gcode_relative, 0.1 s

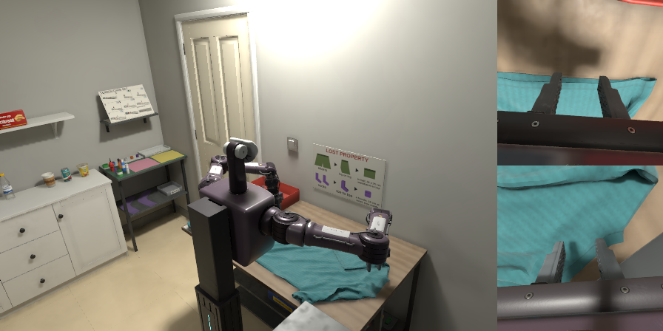R 474 -394 73, 9 4 -100, 79 -62 4, 36. L 535 238 86, 4 -10 -99, 100 -1 4, 44. Base. Camera -697 -884 1100, 63 68 -39, 71 -70 -7

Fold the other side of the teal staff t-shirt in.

T1 G91 G1 X0.1 Y6.2 Z-0.9 A0.2 B0.5 C-4.0 S36.4
T2 G91 G1 X6.3 Y-2.4 Z-1.6
